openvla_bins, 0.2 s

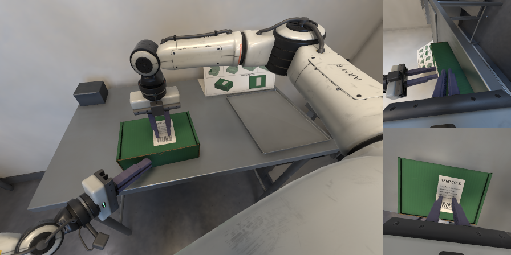R -101 17 526, -1 66 75, 97 -18 17, 30. L -145 117 479, 56 -39 73, -16 82 55, 6. Base. Head -27 47. Camera 493, 0 -68 -73

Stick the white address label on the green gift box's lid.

129 132 124 128 128 128 59 128 128 128 128 128 128 16 128 128 128 128 128
